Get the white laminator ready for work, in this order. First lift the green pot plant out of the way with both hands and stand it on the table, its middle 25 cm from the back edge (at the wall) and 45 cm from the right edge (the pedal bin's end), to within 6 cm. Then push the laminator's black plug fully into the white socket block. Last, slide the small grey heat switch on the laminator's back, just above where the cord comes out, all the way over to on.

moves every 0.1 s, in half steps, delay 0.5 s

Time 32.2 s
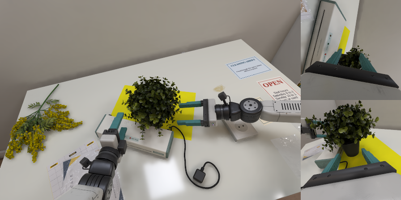C551 R514648347405526518519500598080e658606300 L459632332509531595503405531066e466537219

R489498501 L506502514
R494498500 L505502507
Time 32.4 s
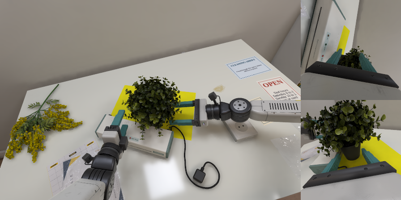C551 R506649348405526518519500598080e650607302 L460633336508531595503405531066e466538222

R499498499
L501498499
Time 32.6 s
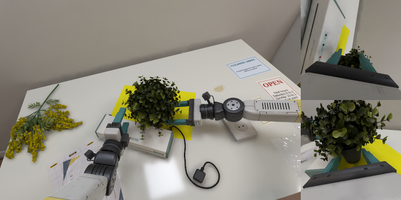C551 R501649349405526518519500598080e645607303 L460633339508531595503405531066e467540224

L501498499500500500460
L501498499500500500460
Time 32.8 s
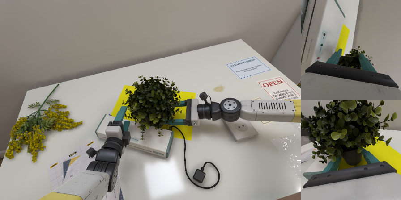C551 R499649350405526518519500598080e643607304 L461634341508531595503405531066e467541225

L503498500500500500460
hold
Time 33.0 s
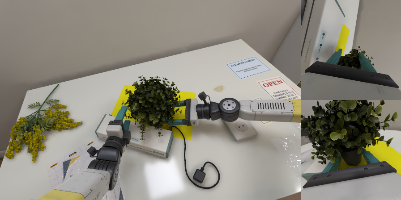C551 R499649350405526519519500598080e642607304 L461635341508531595503405531066e467541226

L501498499501500501460
L501498499501500501474
hold
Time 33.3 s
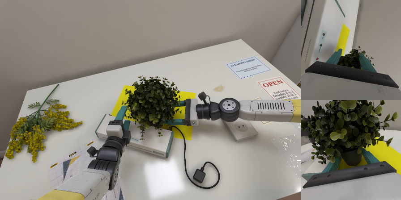C551 R499650350405526519519500598080e642607304 L461635341508531595503405531066e467542226

L503496497
hold
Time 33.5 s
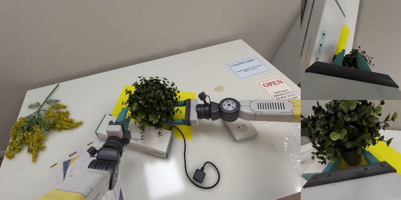C551 R499650350405526519519500598080e642607304 L461635342508531595503405531034e467542226

hold
hold
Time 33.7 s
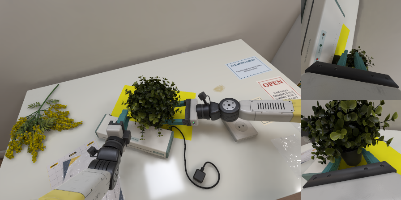C551 R499650350405526519519500598080e642607304 L461635342508531595503405531026e467542226

R498498496 L506500500
R496498496 L507498501
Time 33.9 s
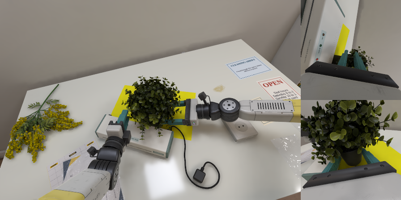C551 R499650350405526519520500598080e642607304 L461634342508531595503405530024e467542226

L510498501
R494498495
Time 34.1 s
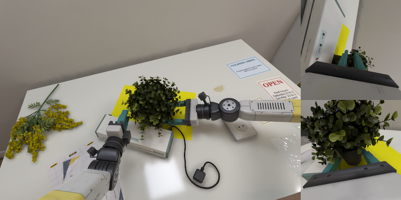C551 R499650350405526519519500598080e642607304 L461634341508531595502405531023e467542226

hold
L510500501500502500500
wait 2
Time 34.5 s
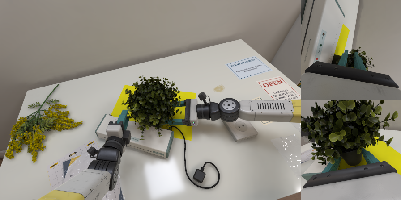C551 R499650350405526519519500598080e641607304 L461634341508531595502405531023e467542226

R494490495 L511492502
R494480495 L511486502
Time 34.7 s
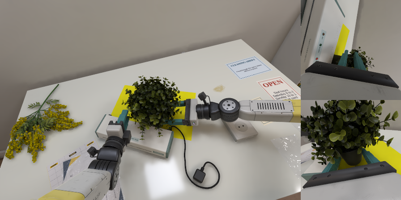C551 R499650350405526519519500598081e641607304 L461634341508531595502405531023e467541226

R494466495 L510474501
R494456495 L510464501
R493452496 L510460501
R493454496 L510460501e507482493
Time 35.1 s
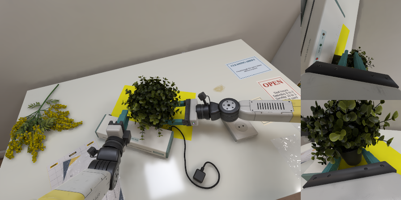C551 R499650350405526519519500598081e641607304 L461634341508531595502405531023e467541226

R496464496 L511468502
R496474496 L511480502
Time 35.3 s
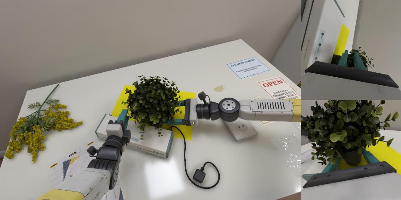C551 R498649350405526519520500598081e642606304 L461633341508532595502405532023e467540226

L511488502
R496488496 L511494502
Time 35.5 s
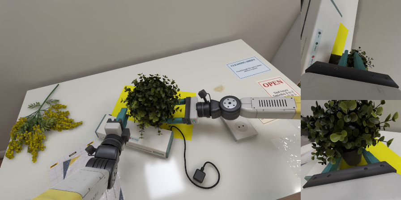C551 R498645350405526519520500598081e642602305 L461630341508532595502405532023e468537225

hold
hold
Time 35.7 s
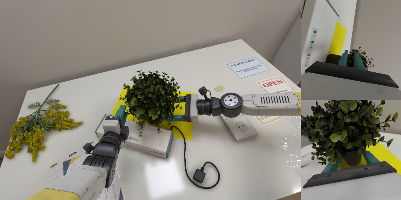C551 R498641350405526519519499598081e642599306 L460626341507532595502405532023e470534224

R499490499 L513496506
R504488504 L519494512
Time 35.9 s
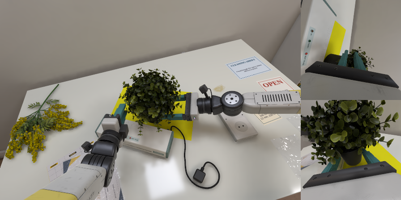C551 R498639350405526519520499598081e642597306 L461624341508532594502405532023e470533223

R512484511 L526490519
R518482519 L532488527
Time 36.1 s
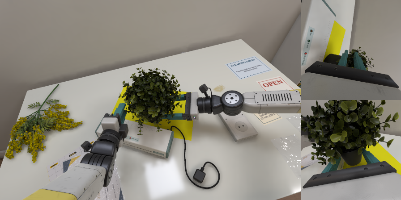C551 R498639350405526519519499598081e642597306 L461623341507532594502405532023e470532223

R528480531 L543486539
R537480539499502501500 L553484551501506501500
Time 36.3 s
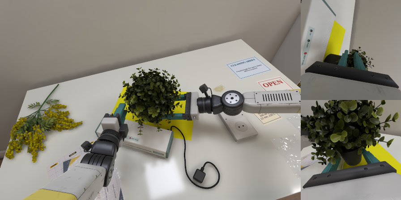C551 R498639350405526519519499598081e642596306 L461623341508532594502405532023e470532223

R546480547499506501500 L563486562501508501500
R549482553500508503500 L569488570503510500500e511522548
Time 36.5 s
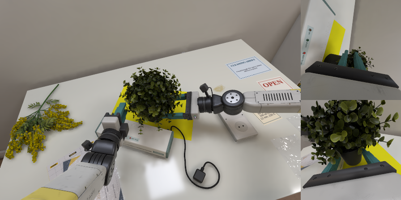C551 R499638350405526519520499598081e643596306 L461623342508532594502405532023e471532224

R555486558500510503500 L573490577503512500500e510532552
R557490559499512501500 L576494583503514500500
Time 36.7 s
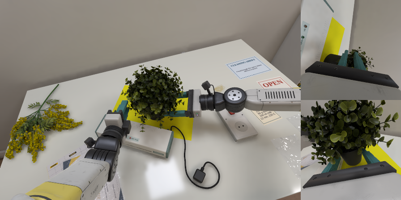C551 R502637353405526519520500598081e644596306 L464622345508532595502405532023e472532225

R558492564499512501500 L578496587503516500500
R560494565499512501500 L576498585503518500500
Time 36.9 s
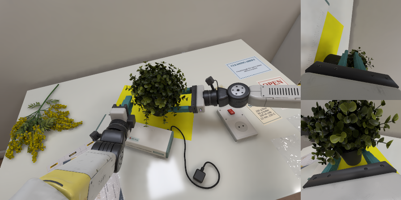C551 R506636358406526520520500598081e647596306 L468621350508532594503405532023e474531229

R560494565500514500500 L575500587503518500500
R559492566500514500500 L575498587503516500500
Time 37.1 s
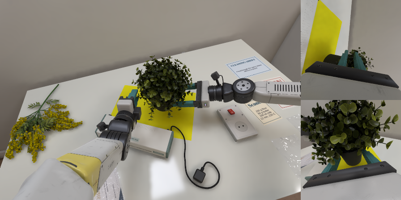C551 R512635364406526523523500597081e650596305 L474620358511532594504405532023e475533234

R559492566499514501500 L577498588503516500500
R561494566499514501500 L578500587503516500500
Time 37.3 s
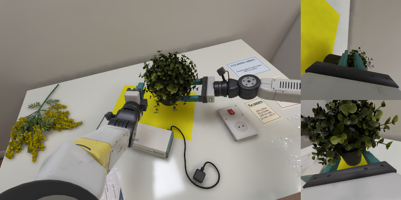C551 R519635371407526527528500596081e653596304 L481619367515532594505405532023e477536239

R558498564499514501500 L578506581503514500500
R555502561499512501500 L573510574503514500500
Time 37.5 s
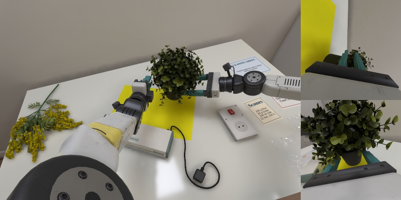C551 R527635379409526531532500595081e656597303 L488620376520532592507405531023e479540245

R549510556499510501500 L567514566503512500500
R544514553499508501500 L561516558503510500500
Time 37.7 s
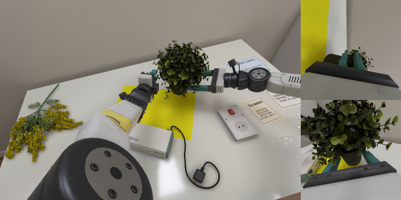C551 R534635386411526536537499593081e658597302 L495620386525532591508405531023e481545252

R536518546 L556522548
R532522539499504501500 L549526539503504500500
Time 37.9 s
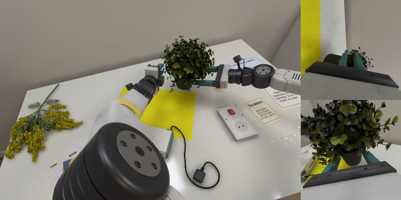C551 R541635394413526541542499591081e659597302 L502620395530532590510405531023e486550260

R521524530 L541528529
R515522522 L534528522
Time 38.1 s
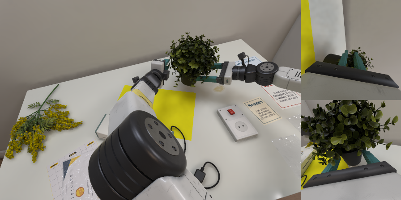C551 R548636401414526545546499589081e659599302 L509621404534532588511405530023e493555267

R508518515 L528526514
R502514510 L522520509
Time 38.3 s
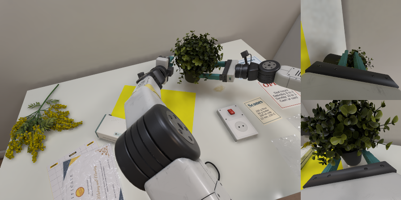C551 R554639407416526547548500588080e657601302 L515623411537532587512405530023e499560273

R499508504 L517514505
R494502500 L513508501
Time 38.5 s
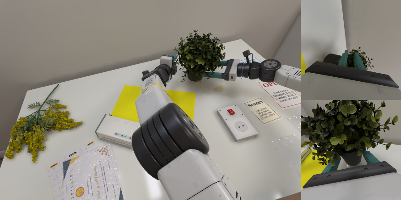C551 R558642411416526547549500587080e654604302 L519627416537532587512405529023e504565277

R491498498
R493500496 L510502495
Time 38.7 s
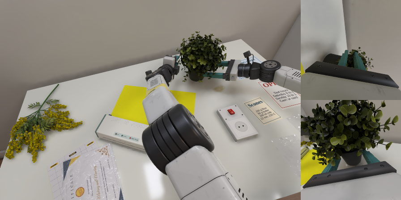C551 R561645414416526548549500587081e652606302 L522630419538532587512405529023e507570280

R496500499 L507502495
R500500500 L504502496
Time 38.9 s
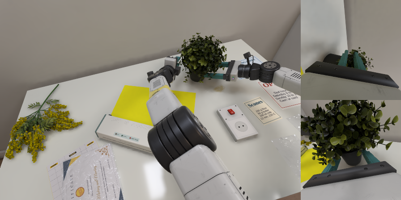C551 R562648415416526548549500587081e649608302 L523633420538532587512405529023e509573281

R501498499 L504502496
hold
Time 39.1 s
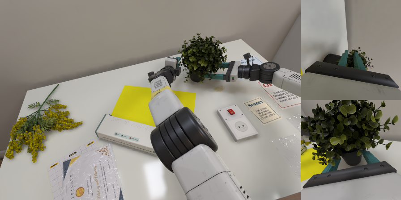C551 R562649416416526548550500587081e649609302 L524634421538532587512405529023e510575281

hold
L504500496500502503540
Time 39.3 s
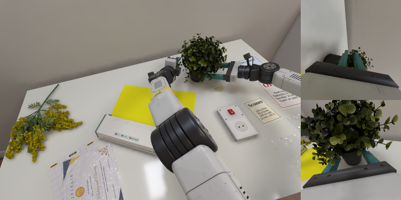C551 R562649416416526548550500587080e648609302 L524634421538531587512405529023e509575281

L504500496500502503540
L503500494501502501540
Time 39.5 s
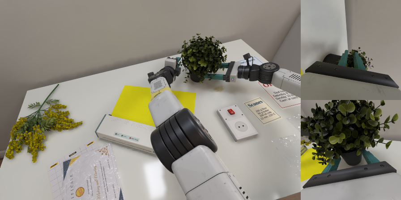C551 R562649416416526548549500587080e648609302 L524634421538531587511405529023e510575281

L503500494501502501540
L501498496501500501528
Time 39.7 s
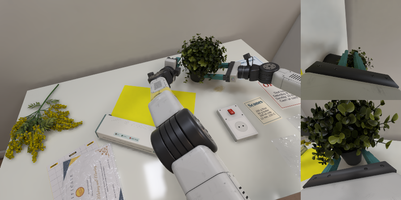C551 R562649416416526548549500587080e648609302 L524634421538531587511405529023e510576281

hold
hold
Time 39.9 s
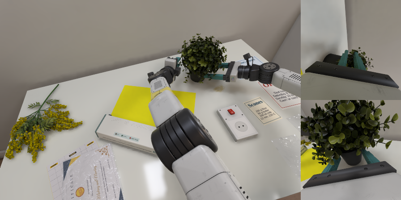C551 R562649416416526548550500587080e648609302 L524634421538531587512405529023e510576281

L501498496
hold
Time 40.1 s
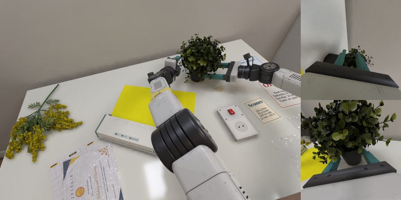C551 R562649416416526548550500587080e648609302 L524634421539531587512405529048e510576281

hold
R504498493
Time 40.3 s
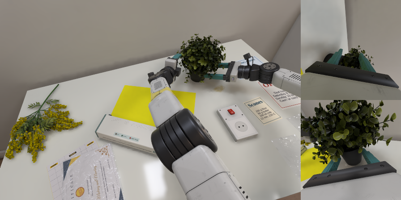C551 R562649416416526548550500587080e648609302 L524634421539531587512405528063e510576281

R511498488
R526496483 L500498494
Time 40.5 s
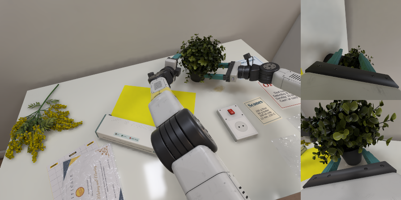C551 R562649416416526548550500587080e648609302 L524634421539531587512405528066e510576281

R540494477 L498496493
R556494467 L495494487
R569492457498500496500 L489490476
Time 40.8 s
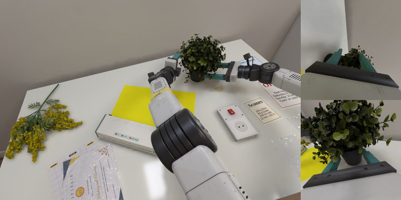C551 R562649416416526548550500587080e648609302 L524634421539531587512405528066e510576281

R575486450497498492500 L480486463500500500500
R575478444494496486500 L472482448499500501500
